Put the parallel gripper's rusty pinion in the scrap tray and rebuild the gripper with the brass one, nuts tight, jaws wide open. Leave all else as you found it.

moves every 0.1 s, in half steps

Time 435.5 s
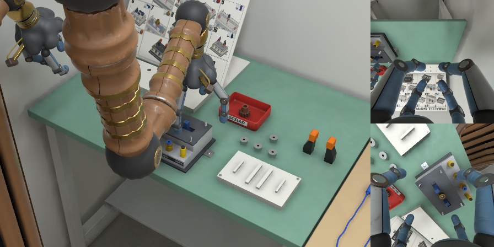C541 R506746545499600500407499536162t500408679i587500679m500590679r413500679e475692447 L417720570526588538406533488050t500535679i535500679m500465679r466500679e346679455

R559502493500470500500t500507500i488500500m500489500r511500500
R557502493500470498500t500508500i488500500m500489500r511500500
R557500493500470498500t500508500i488500500m500489500r511500500
R559500493500470498500t500508500i488500500m500488500r511500500
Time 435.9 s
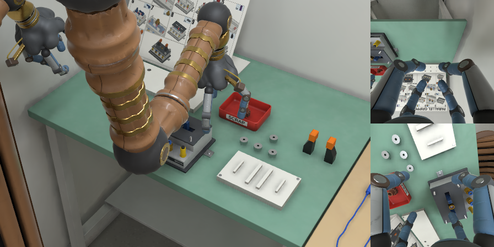C541 R518746544499600499401499516143t500416679i574500679m500578679r424500679e479691449 L417720570526588538406533488050t500535679i535500679m500465679r466500679e346679455

R559500493500472500500t500509500i488500500m500488500r512500500
R561500494500472500500t500509500i488500500m500488500r512500500
R561502494500472498500t500509500i488500500m500488500r512500500
R559514495500474498500t500511500i488500500m500488500r512500500
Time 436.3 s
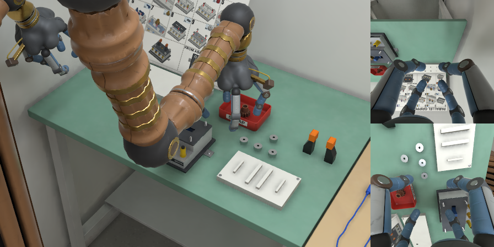C541 R533747543499600499400499491114t500429679i558500679m500563679r440500679e484689453 L417720570526588538406533488050t500535679i535500679m500465679r466500679e346679455

R555530495500480500500t500512500i488500500m500488500r513500500
R543544496502490498500t500512500i488500500m500487500r513500500
R525554494502496498500t500513500i487500500m500487500r513500500
R511556495t500513500i487500500m500487500r513500500
